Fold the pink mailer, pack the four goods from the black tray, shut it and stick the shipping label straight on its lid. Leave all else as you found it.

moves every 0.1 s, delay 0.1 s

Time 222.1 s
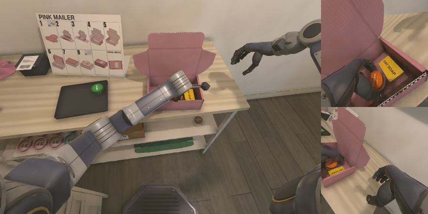C555 R580599375479598499455491589051t515514624i521580625m504580625r487581622l472583609e613570278 L517638367500600501494501400070t515496625i524411626m506412625r490459562l479460557e449605300 E500555

hold
Ll500500501
hold
L499491499
L500477500
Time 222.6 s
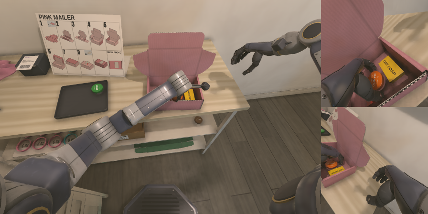C555 R580599375479598499455491589051t515514624i521580625m504580625r487581622l472583609e613570278 L517638367500600501494501400069t515495625i524411626m506412625r490460566l479461560e449605300 E500555

L500463499
L499452495
L489455492e496486512
L470469490
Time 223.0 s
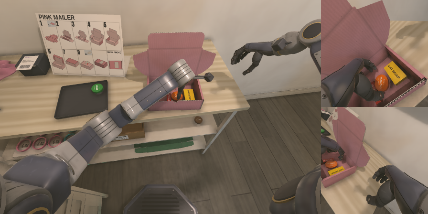C555 R580599374479598499455491589051t515514624i521580625m504580625r487581622l472583609e613570278 L517623366500600501494501400069t515495625i524411626m506411625r490460566l479461560e450600303 E500555

L454484491
L447494492
L446499493
L447499493
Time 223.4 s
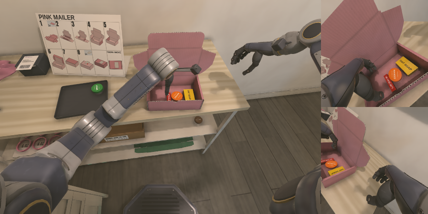C555 R580599375479598499455491589051t515514624i521580625m504580625r487581622l472583609e613570278 L500615363500600501494501400069t515495625i524411626m506411625r490460566l479461560e439603302 E500555

L447499493e470511482
L447500493e471510480
L447500496499504501500e473509479
L447500502499508500500e475506480
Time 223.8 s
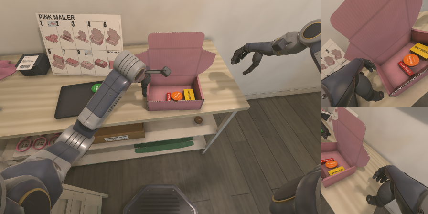C555 R580599375479598499455491589051t515514624i521580625m504580625r487581622l472583609e613570278 L477615360500600501494501400069t515495625i524411626m506411625r490460566l479461560e426609293 E500555

L449499508500512500500e476502484
L454499513500516500500e478497491
L460498517500518500500e480492499
L465498518500518500500e482489503
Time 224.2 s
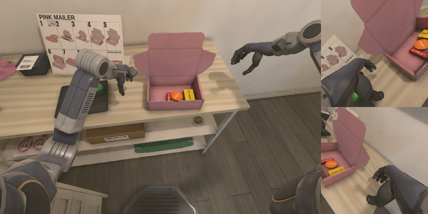C555 R580599375479598499455491589051t515514624i521580625m504580625r487581622l472583609e614570279 L456615363500600500476500403069t515495625i524411626m506411625r490460566l479461560e416610286 E500555

L468498517501518500500
L468499516501518500500
L468500516500518500500
L467499516500518500500
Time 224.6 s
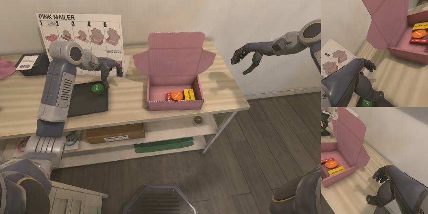C555 R580599375479598499455491589051t515514624i521580625m504580625r487581622l472583609e614570278 L441614371500600501450501413069t515495625i524411626m506411625r490460566l479461560e408605287 E500555

L465502515501517500500
L461507513501516501500
L459514507500512501500
L461520501500506500500
